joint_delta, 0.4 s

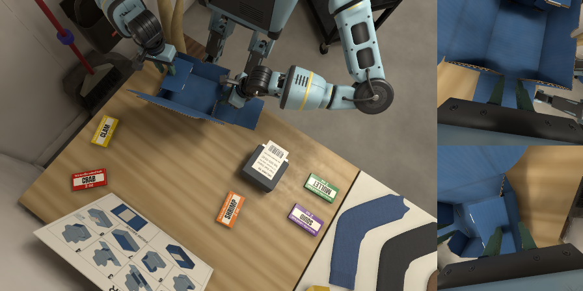R joints 56 35 -57 124 60 -100 63, 347 -112 893, -2 18 -98, 15 -97 -19, 35. L joints 68 51 -89 128 55 -55 -3, 314 104 839, 7 -47 -88, -99 -15 0, 24. Torso joints 480. Base. Camera 742 265 1766, -27 -10 -96, -48 88 4

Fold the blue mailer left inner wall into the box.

R498501495495494499498499 L475649496542550603387483 B500500500
